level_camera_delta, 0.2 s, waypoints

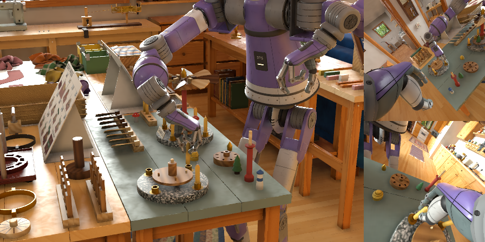R 10 602 1497, 1 100 0, 100 -1 -8, 4, tips 15 36 124, 25 55 126, 7 55 125, -10 43 56. L 311 373 1360, 0 100 0, 100 0 5, 44, tips 15 -17 124, 23 -76 125, 6 -76 126, -10 -40 66. Base. Camera 701, -1 32 95, 100 2 0

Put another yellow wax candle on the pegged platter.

R500499500500500500496t503516495i497489496m499493497r500499501 L500499500499500501501t500499500i501500500r500500499 B500500500
